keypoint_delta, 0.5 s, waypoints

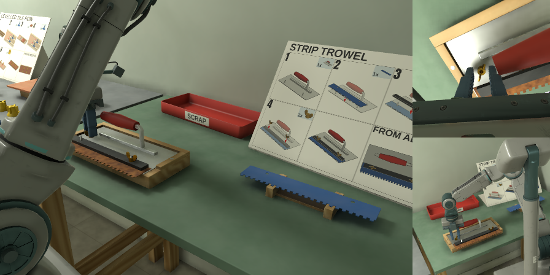R -293 344 830, 0 100 0, 58 0 -81, 24. Base. Camera 396, 1 40 92, 100 -1 0

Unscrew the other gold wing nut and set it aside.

R500456456525501513476501487 B500500500
